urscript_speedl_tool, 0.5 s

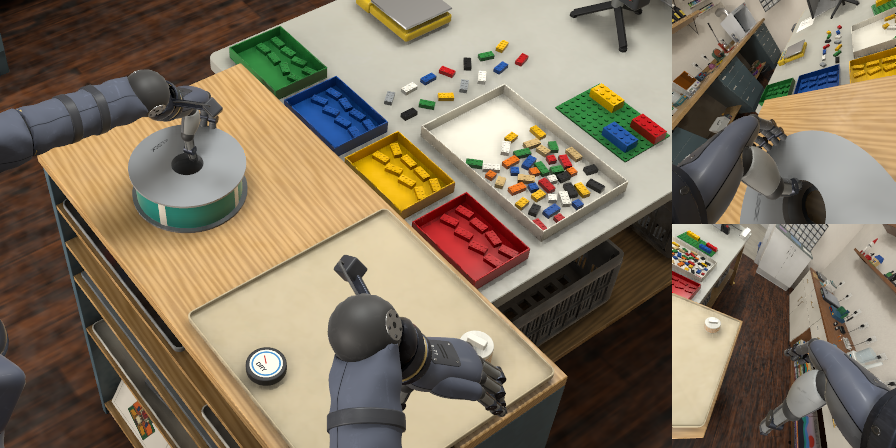R 145 1052 682, 0 100 0, 95 0 30, 96, tips 15 -12 123, 21 106 124, 4 106 125, -13 107 122, -28 104 102. L -202 1290 1368, 9 100 2, -30 5 -95, 59, tips 15 -10 125, 21 -84 125, 4 -84 125, -13 -82 122, -28 -83 109. Camera 2218, 2 74 67, 100 -3 0

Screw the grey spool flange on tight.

speedl(in_tool([0.000, 0.000, 0.000, 0.00, 0.00, 0.00]), a=5) # right
rq_move(0) # right
set_thumb([0.000, 0.000, 0.000]) # right
set_index([0.000, 0.000, 0.000]) # right
set_middle([0.000, 0.000, 0.000]) # right
set_ring([0.000, 0.000, 0.000]) # right
set_little([0.000, 0.000, 0.000]) # right
speedl(in_tool([0.011, 0.001, 0.000, 0.00, 0.01, 0.16]), a=5) # left
rq_move(139) # left
set_thumb([0.004, -0.007, -0.003]) # left
set_index([0.000, 0.007, -0.002]) # left
set_middle([0.000, 0.006, -0.001]) # left
set_ring([0.000, 0.003, 0.000]) # left
set_little([0.000, 0.008, 0.000]) # left
